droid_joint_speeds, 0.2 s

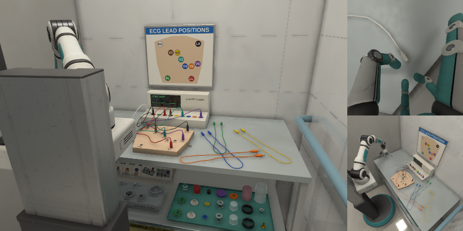R joints -44 53 76 0 51 -18, 526 451 77, -1 0 -100, 47 88 0, 40, tips 0 -28 133, 113 -37 129, 16 23 133, -17 22 133, -112 -37 129. Torso joints 753. Base. Camera -583 -430 570, 91 22 -35, 23 -97 -3

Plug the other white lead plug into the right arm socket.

[-0.01, 0.04, -0.07, -0.01, 0.04, -1.67, 0.75, 0.000, 0.000, 0.000, 0.000, 0.000, 0.000, 0.000, 0.000, 0.000, 0.000, 0.000, 0.000, 0.000, 0.000, 0.000, 0.000, 0.000, 0.000, 0.00]
